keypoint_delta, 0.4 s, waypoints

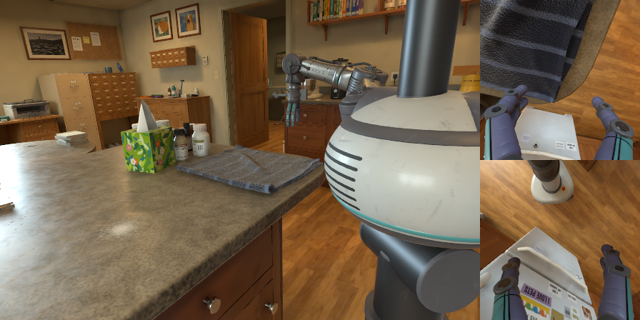R 498 98 451, 0 100 0, -13 0 99, 83, tips 0 -50 96, 8 49 97, -8 49 97. L 165 152 913, -1 100 1, 45 0 89, 69, tips 0 41 96, 8 -40 97, -8 -40 97. Camera 1197, -1 28 96, 100 5 0

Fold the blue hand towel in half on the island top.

R500500500 L542497470503501502499500494t500500500i500500500m500500500
